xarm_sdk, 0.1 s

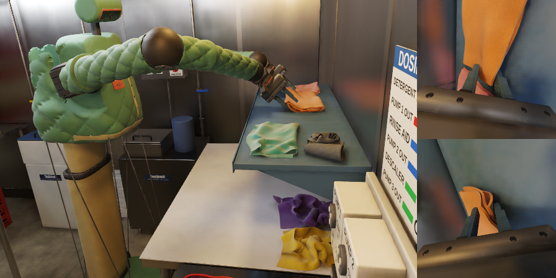R 904 38 1282, 72 12 -68, -67 -10 -73, 30. L 881 266 1283, 73 1 -68, -68 -1 -73, 30. Base. Camera 1003 -1344 1646, -30 89 -34, 95 29 -8
right.set_servo_cartesian([903.5, 38.4, 1281.6, -132.8, 0.1, -81.1])
right.set_gripper_position(235)
left.set_servo_cartesian([881.2, 265.5, 1282.9, -133.1, 0.2, -89.3])
left.set_gripper_position(228)
base.move(0.0, 0.0, 0.0)

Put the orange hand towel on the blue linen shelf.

right.set_servo_cartesian([890.6, 35.7, 1282.2, -132.9, 0.1, -81.1])
left.set_servo_cartesian([864.8, 265.1, 1282.1, -133.1, 0.1, -89.3])
